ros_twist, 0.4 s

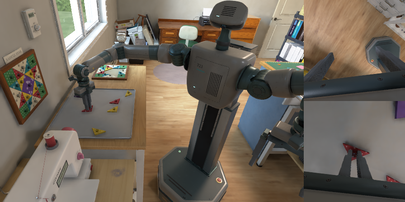R 541 -569 870, -1 0 -100, -94 -33 1, 15. L 440 434 1118, 0 0 -100, 0 -100 0, 128. Base. Camera 954 390 1594, -60 -57 -56, -71 70 5

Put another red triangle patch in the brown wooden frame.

right_twist: {linear: {x: -0.002, y: 0.001, z: 0.027}, angular: {x: 0.00, y: 0.00, z: 0.00}}
right_gripper: {position: 0.007}
left_twist: {linear: {x: 0.000, y: 0.000, z: 0.000}, angular: {x: 0.00, y: 0.00, z: 0.00}}
left_gripper: {position: 0.128}
cmd_vel: {linear: {x: 0.000, y: 0.000}, angular: {z: 0.000}}
